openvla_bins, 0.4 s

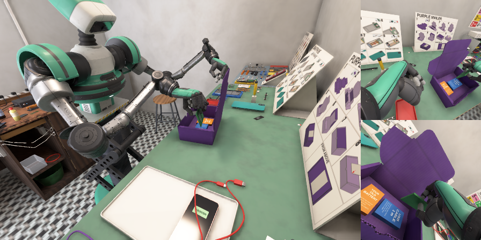R 80 -20 630, 41 91 8, 82 -33 -47, 0, tips 17 35 106, 19 51 108, 7 45 63, -10 43 56, -22 42 51. L 185 -201 816, -31 94 -17, -86 -19 48, 0, tips 21 -44 81, 17 -48 124, 6 -43 75, -10 -40 67, -22 -38 60. Base. Camera 395, -8 -87 -49

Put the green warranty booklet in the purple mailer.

140 148 152 130 138 130 0 129 128 129 129 128 127 128 128 128 128 128 128 128 128 128 128 128 128 128 128 128 0 128 128 128 128 128 128 128 128 128 128 128 128 128 128 128 128 128 128
